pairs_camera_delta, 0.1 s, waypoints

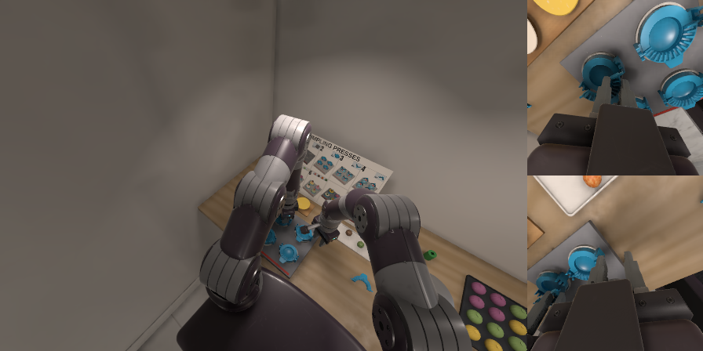R 225 255 822, 0 65 76, 45 68 -58, 30. L 92 186 896, 0 65 76, 9 76 -65, 17. Base. Camera 877, 0 -65 -76

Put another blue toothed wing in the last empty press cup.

R: position x=+0 y=-1 z=+0 rotation rx=+0.0 ry=+0.0 rz=+0.4 | L: position x=-1 y=+8 z=+6 rotation rx=-1.5 ry=+1.0 rz=-0.9 grip=-9 | base forward=+0 left=+1 turn_left=+0.0
